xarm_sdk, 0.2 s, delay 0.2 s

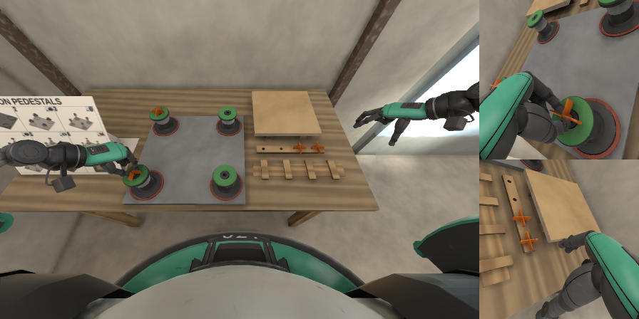R 463 -465 156, 0 0 -100, 71 70 0, 96, tips 15 -12 123, 24 106 124, 6 106 126, -10 40 66, -21 39 59. L 341 354 114, 0 1 -100, -73 68 1, 1, tips 16 -34 124, 16 -56 126, 7 -44 67, -10 -42 59, -22 -40 54. Base. Head 0 55. Camera 96 0 577, 52 0 -85, 0 -100 0
right.set_servo_cartesian([463.3, -465.3, 155.5, 179.9, -0.1, 134.8])
right.set_gripper_position(850)
right.move_thumb(15.0, -12.3, 123.0)
right.move_index(23.6, 106.1, 124.1)
right.move_middle(6.2, 106.4, 125.7)
right.move_ring(-10.0, 40.0, 65.8)
right.move_little(-21.3, 39.2, 59.4)
left.set_servo_cartesian([341.0, 354.0, 113.7, 179.5, 0.4, -132.9])
left.set_gripper_position(8)
left.move_thumb(15.6, -34.0, 124.2)
left.move_index(16.3, -56.0, 125.6)
left.move_middle(6.8, -43.7, 67.0)
left.move_ring(-9.7, -41.6, 59.1)
left.move_little(-21.5, -40.2, 53.8)
base.move(0.0, 0.0, 0.0)
head.move(0.0, 55.0)

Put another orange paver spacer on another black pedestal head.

right.set_servo_cartesian([463.5, -465.6, 155.3, 179.9, -0.1, 134.8])
right.move_thumb(15.0, -11.5, 123.4)
right.move_index(23.6, 106.3, 124.1)
right.move_middle(6.1, 106.6, 125.6)
right.move_ring(-10.1, 39.9, 65.2)
right.move_little(-21.2, 39.3, 59.4)
left.set_servo_cartesian([339.3, 355.8, 110.3, 179.4, 0.4, -132.9])
left.set_gripper_position(2)
left.move_thumb(16.1, -39.4, 122.6)
left.move_index(17.1, -50.2, 124.7)
left.move_middle(6.7, -43.7, 66.6)
left.move_ring(-9.9, -41.8, 58.6)
left.move_little(-21.1, -40.7, 53.4)
